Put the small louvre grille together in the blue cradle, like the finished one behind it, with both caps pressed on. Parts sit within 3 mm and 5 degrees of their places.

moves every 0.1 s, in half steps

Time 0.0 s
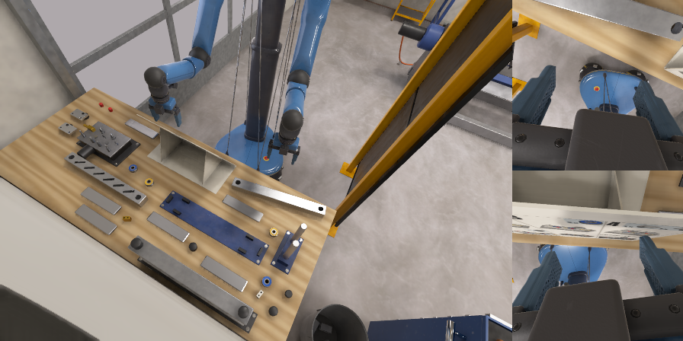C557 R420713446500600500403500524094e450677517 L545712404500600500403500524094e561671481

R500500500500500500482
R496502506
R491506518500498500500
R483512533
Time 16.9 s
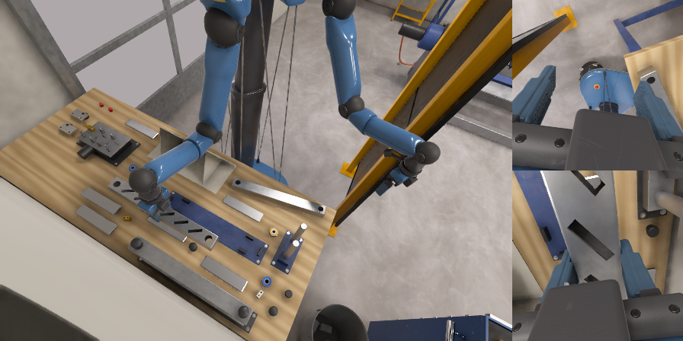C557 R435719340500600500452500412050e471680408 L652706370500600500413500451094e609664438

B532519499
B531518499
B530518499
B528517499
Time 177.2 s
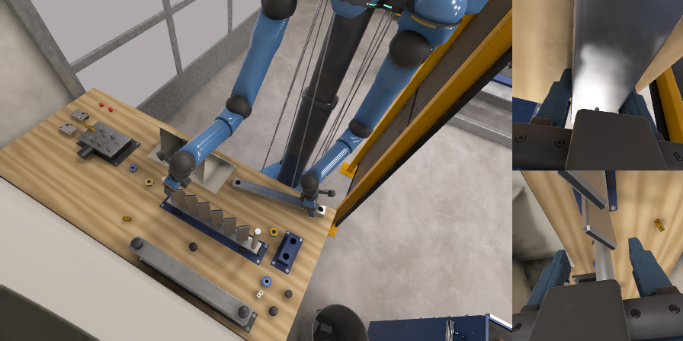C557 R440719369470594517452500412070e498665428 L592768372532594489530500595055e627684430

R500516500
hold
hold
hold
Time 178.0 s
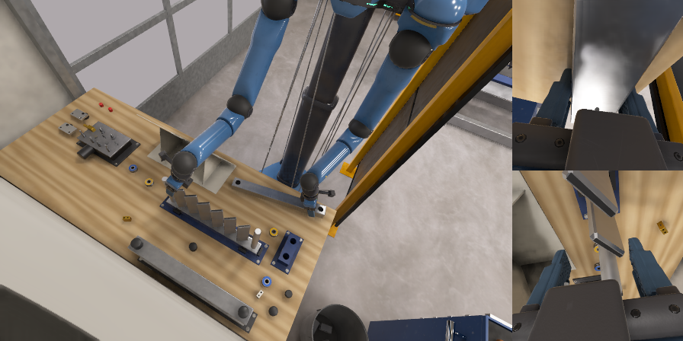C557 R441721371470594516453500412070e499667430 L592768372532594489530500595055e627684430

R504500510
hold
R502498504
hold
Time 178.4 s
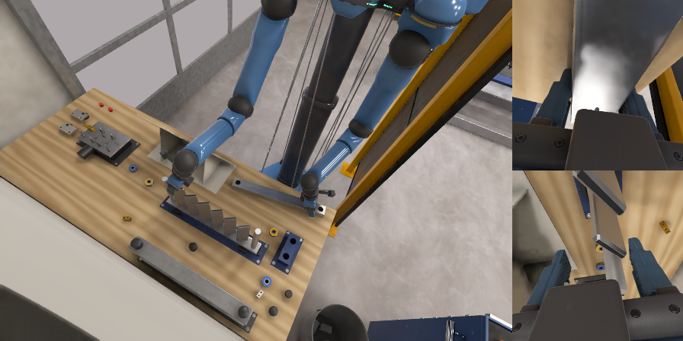C557 R442721372470594516453500412070e500668431 L592768372532594490530500595055e627684430

R502500502
hold
R500500502
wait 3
R498498496
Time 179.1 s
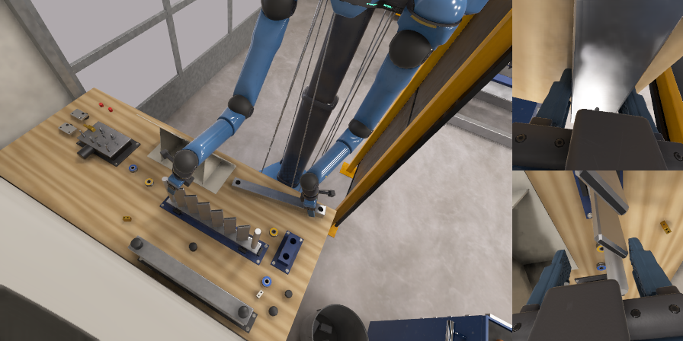C557 R442721372470594516453500412070e500668431 L592768372532594489530500595055e627684430

R496494492
R496486492
R498480496
R502474498
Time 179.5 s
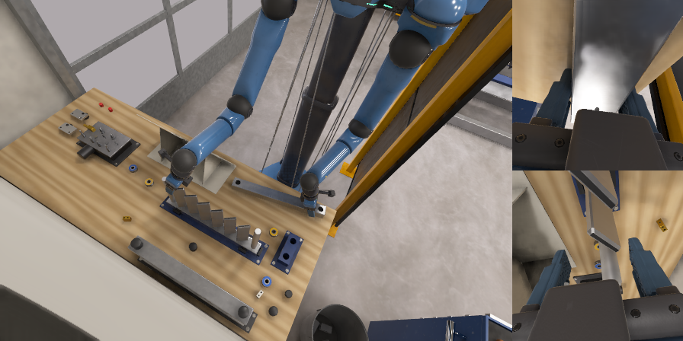C557 R441717371470594516453500412070e499667430 L592768372532594489530500595055e627684430

R506472500
R516468503
R530470509
R551482516500496500500
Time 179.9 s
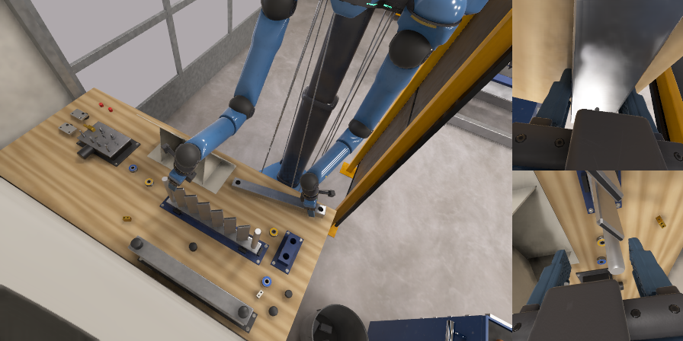C557 R446711372470594515453499412070e501668431 L592768372532594489530500595055e627684430

R569496524
R577508525502496500500
R577518521502494500500
R575528516
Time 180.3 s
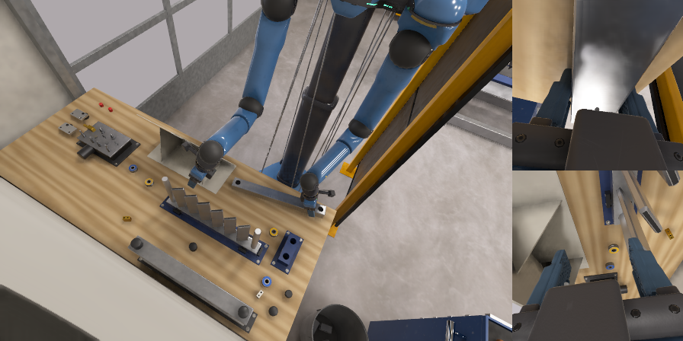C557 R463713376469594515457500410070e510675439 L592768372533594489530500595055e627684430

R574536510500496500500
R574540508500496500500
R572540508500496498500
R572540508500494498500
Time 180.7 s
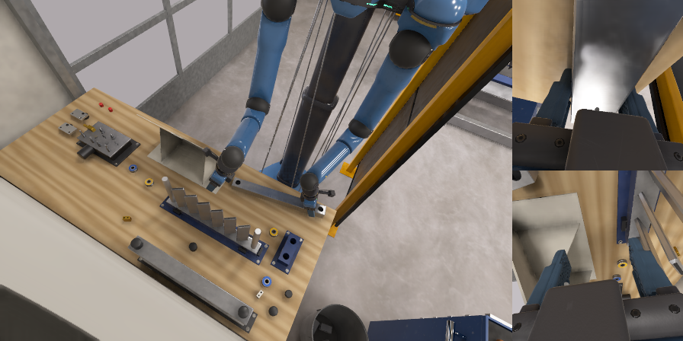C557 R479722378469594514460500409070e518679445 L592768372533594489530500595055e627684430

R572540508
R570540510500496500500
R568542512500494500500
R559548522500494498500
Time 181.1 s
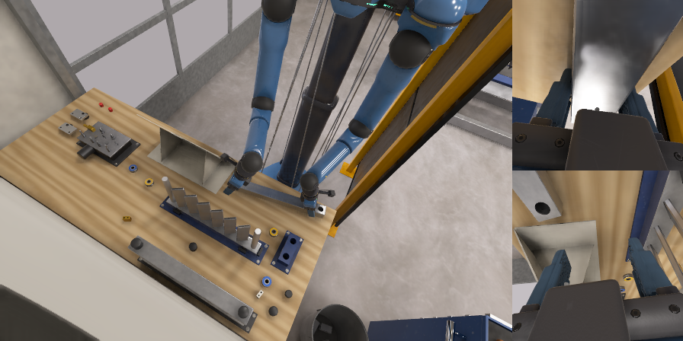C557 R495732380468594513463500407070e523681451 L592768372533594489530500595055e627684430

R545552535500496498500
R538556545500496500500
R534558547500494500500
R532558549500494498500
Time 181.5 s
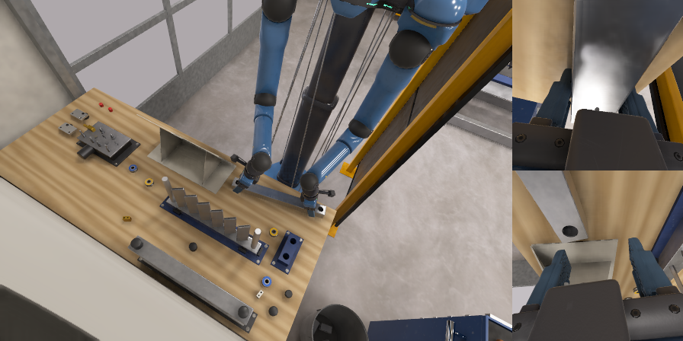C557 R503744389467594512467500406070e526683461 L592768372533594489530500595055e627684430

R530558547500494498500
R525562541500494500500
R519566533500496500500
R509566520
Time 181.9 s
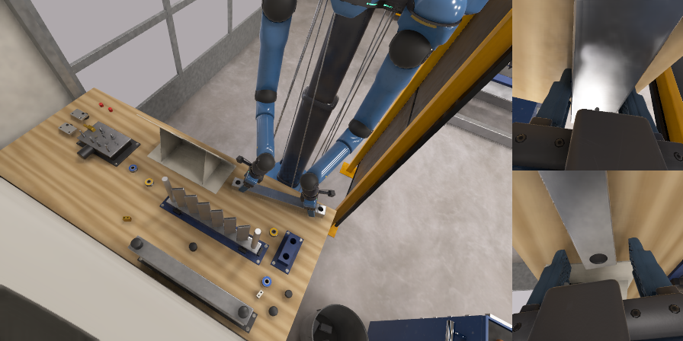C557 R509759398467594511470500405070e527684469 L592768372533594489530500595055e627684430

R498562508
R496550502
R500532500
R500514500
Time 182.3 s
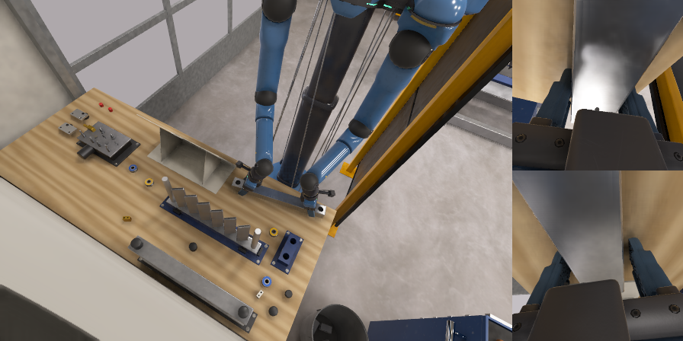C557 R508768398467594511470501405070e527684467 L592768372533594489530500595055e627684430

R500504500
hold
hold
R500500500500500500466
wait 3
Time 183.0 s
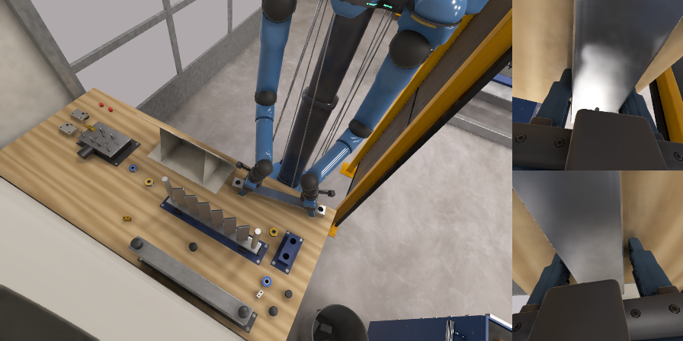C557 R508769398467594511470500405066e527684467 L592768372533594489530500595055e627684430

hold
hold
hold
hold
R500494500 L500494500
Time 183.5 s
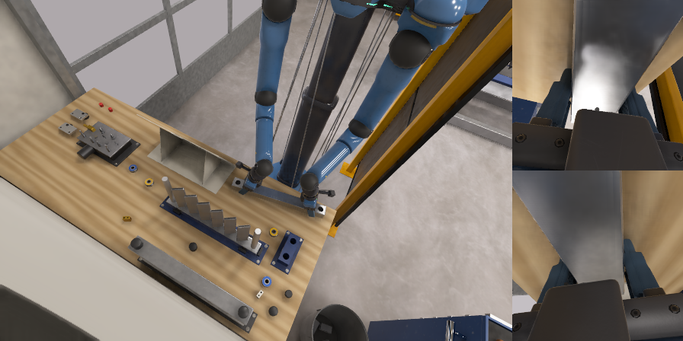C557 R508769398467594511470500405054e527684467 L592768372533594489530500595055e627684430

R500488500 L500488500
R500480500 L500482502
R500476500 L500476502
R502472498 L500472496
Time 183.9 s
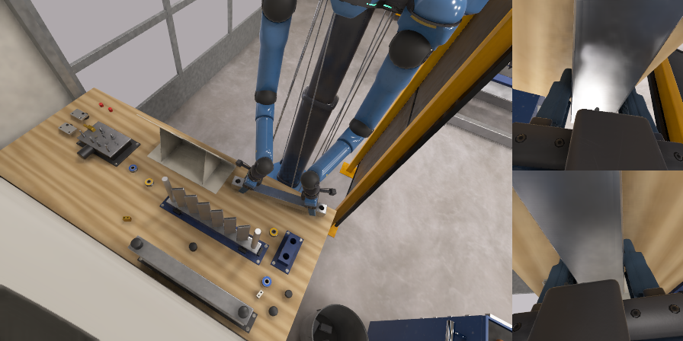C557 R508765398467594511470500405054e527684468 L592764372533594489530500595055e628684431

R502472496 L500472490
R500482496 L500482492500500500500
hold
R500498500
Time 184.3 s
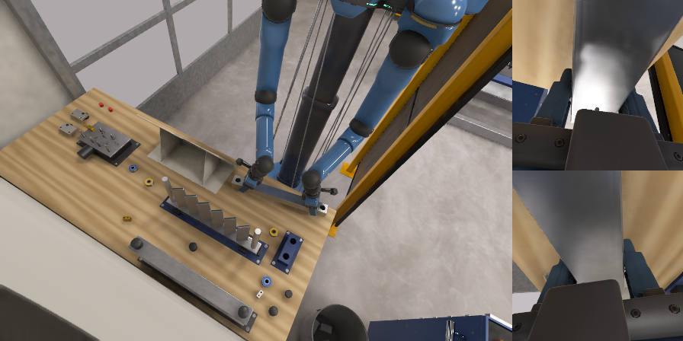C557 R508762397467594511470500405054e527684468 L592761370532594489531500595055e628684431

hold
R500496500 L500498500
R498492494500500500500 L496492494500500500500
R494486488 L491486482500502500500
R489476478498502500500 L485476468
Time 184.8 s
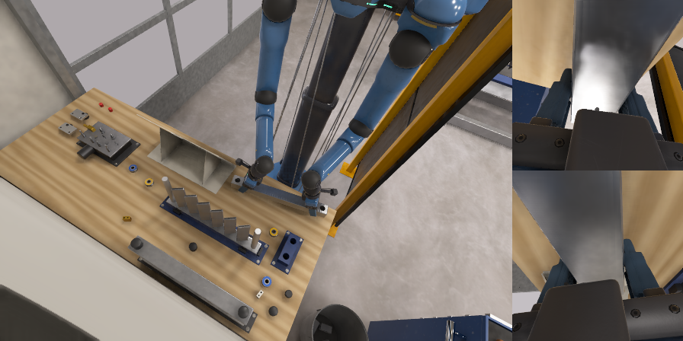C557 R507760396467594511469500405054e527684467 L591760369532594489531500595055e626684430

R485468470500504500500 L481468459500504500500
R483462463500504500500 L478462451500504500500
R481456459500504500500 L474458445500504500500
R479454459500506500500 L474454443500506500500
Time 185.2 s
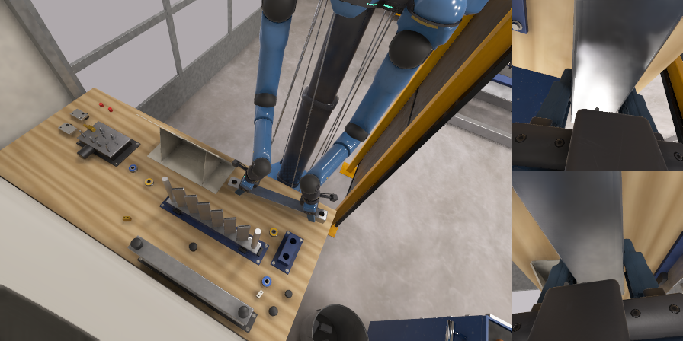C557 R503752388468594512466500406054e526683460 L586752358532594488534500594055e620685424

R481454461 L474454443500506500500
R481456461498506500500 L474456443500506500500
R481456459 L474456443500504500500
R481456459500504500500 L474456445500504500500
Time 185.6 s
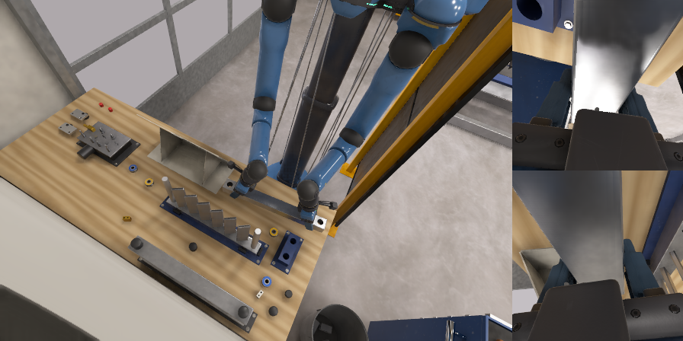C557 R499743379468594513461500408054e524681451 L580742345531594486539501592055e613684415

R479456463500504500500 L470456447500504500500
R473458471498504500500 L465458457500504500500
R465460481498502500500 L457460469500504500500
R456460495498502500500 L447462486
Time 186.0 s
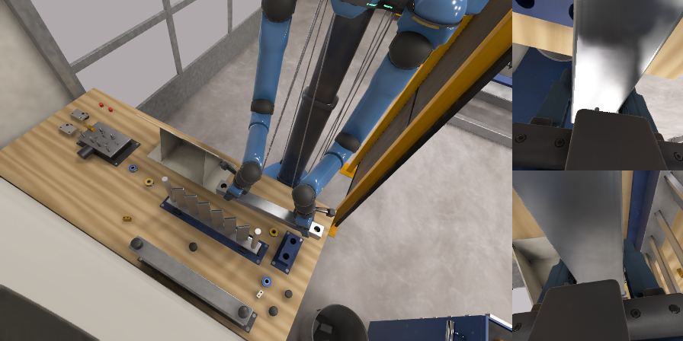C557 R492734373469594515458500409054e522679444 L572733335531594485542501591055e605681406

R448462508500502500500 L442462498500502500500
R446464512 L438462506500502500500
R444464514500502500500 L438464506500502500500
R444464514500502500500 L438466506500502500500
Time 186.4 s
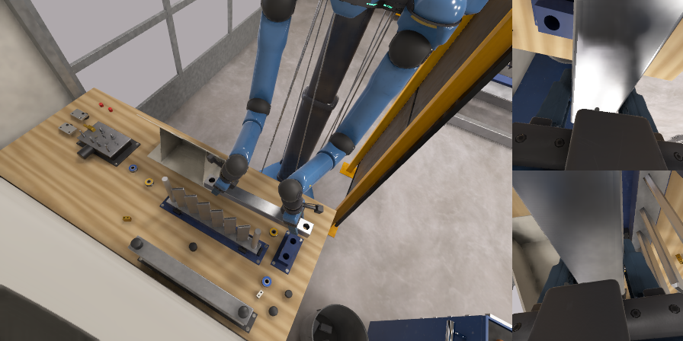C557 R480726375469594515456500410054e518678443 L558726336531594484544500590055e597678401

R446464514500502500500 L438464506500502500500
R446464514500502500500 L438464506500502500500
R445464516500502500500 L438464508500502502500
R443464516 L438464510
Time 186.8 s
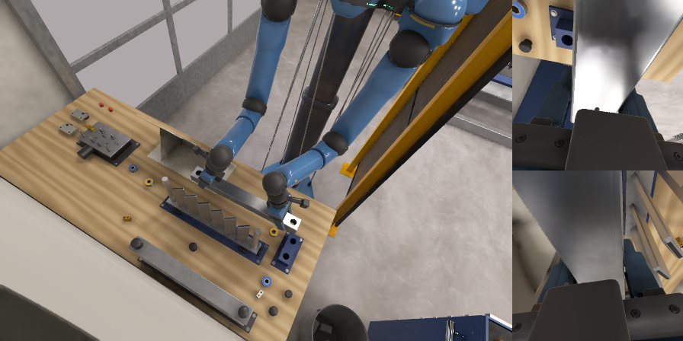C557 R467719378470594516454500411054e513677443 L545718337531594484546500589055e588673398

R443466518 L438466512
R443468518500500500500 L438466512500500502500
R445468516500500500500 L440466510
R444470506 L440470504502500502500
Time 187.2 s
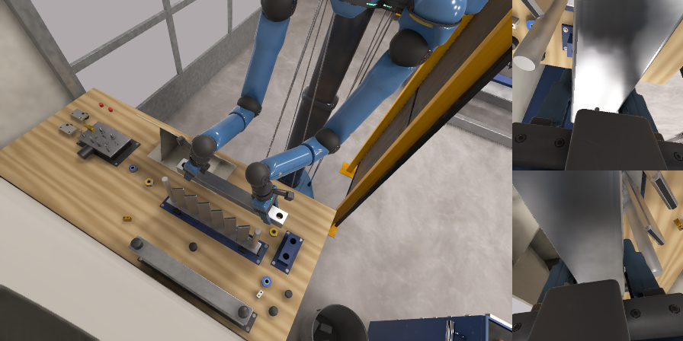C557 R454712382470594516453500412054e508676441 L531711340531594483548500588055e578667395

R446476496 L442474494
R449482476 L447480476
R453488462 L453488462
R462496453 L460496453
